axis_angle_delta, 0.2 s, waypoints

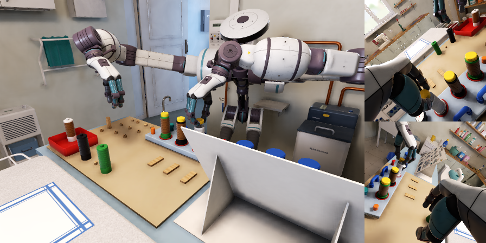R 770 -382 223, 0 0 -100, 47 88 0, 54, tips 22 21 153, 30 95 155, 5 95 154. L 707 -51 166, 3 -1 -100, -86 50 -4, 21, tips 22 -38 153, 31 -78 154, 6 -80 154. Base. Camera 1444 192 479, -85 -36 -38, -38 92 -2

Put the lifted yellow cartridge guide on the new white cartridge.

right position: 0.0 0.0 0.0; gripper: 5.4; thumb: 0.0 0.0 0.0; index: 0.0 0.0 0.0; middle: 0.0 0.0 0.0
left position: -0.1 0.0 -0.2; rotation: -0.31 -0.95 0.00 1.1; gripper: 0.6; thumb: 0.4 -2.1 -0.7; index: -0.1 1.6 -0.6; middle: 0.0 0.5 -0.2
base: 0.0 0.0 0.0
